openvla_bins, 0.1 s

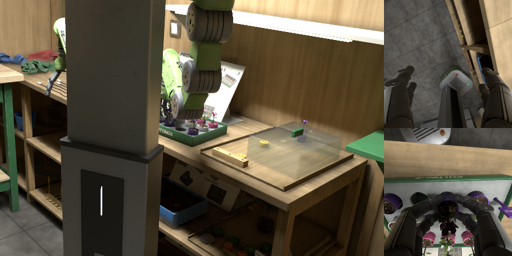R -93 -38 1806, 1 91 43, -77 -27 58, 19, tips 19 -17 146, 18 18 146, -18 18 146, -18 -19 146. L -516 -148 1783, -7 94 33, 93 -5 36, 126, tips 18 74 147, 18 -74 147, -18 -74 147, -18 74 147. Base. Camera 1473, 8 -94 -33

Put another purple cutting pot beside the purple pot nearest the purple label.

128 130 128 128 128 128 9 128 128 128 128 128 128 128 128 128 128 128 128 128 128 128 128 128 128 255 128 128 128 128 128 128 128 128 128 128 128 128 128 128 128
